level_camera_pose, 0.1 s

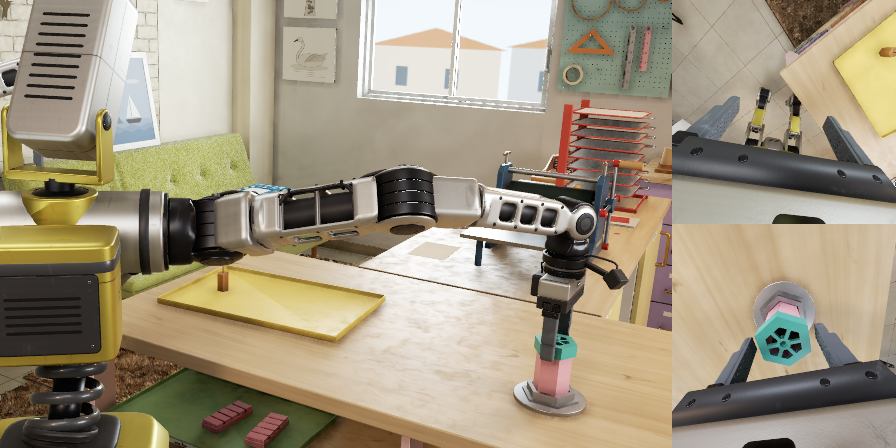R 373 470 1110, 0 100 0, -52 0 -86, 77. L -488 273 1390, 0 100 0, 98 0 19, 110. Base. Camera 569, 1 25 97, 100 -4 0
R593617527500600500448500414077 L378568598500600500598500519110 B500500500

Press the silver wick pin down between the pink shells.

R593616527
